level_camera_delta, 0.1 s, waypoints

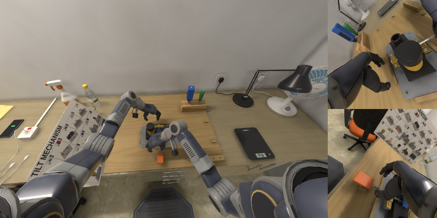R -43 687 265, 0 100 1, -100 0 -7, 50, tips 15 14 125, 24 79 125, 6 80 126, -10 40 66, -21 39 60. L -82 673 474, 0 100 0, -99 0 -16, 58, tips 15 -10 124, 24 -84 126, 6 -84 125, -10 -40 66, -21 -39 59. Base. Head -4 50. Camera 759, 0 77 64, 100 0 0

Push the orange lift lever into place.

R498479455499500500501t500500500i500500500m501500500r500500500l499500500 L500500500500500500501t500500500i500499500m500500500r500500498l500500499 B500500500 E502500
